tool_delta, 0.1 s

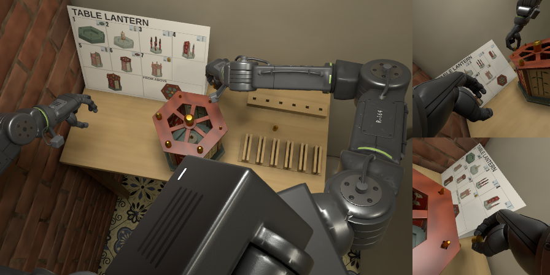R 23 870 485, 0 100 1, -53 -1 85, 10, tips 12 25 105, 20 47 105, 5 48 105, -9 34 54, -18 33 48. L -308 803 351, 27 96 5, -37 15 -92, 30, tips 13 -17 105, 20 -60 106, 5 -60 105, -8 -34 56, -18 -33 50. Base. Camera 1063, 0 94 34, 100 0 0

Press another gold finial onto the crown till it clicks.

R560505452500500492490t501503500i500497499m500500499r500500500l500500501 L500500500500500500499t500500500i500500500m500499500r500500500l500500500 B500500500
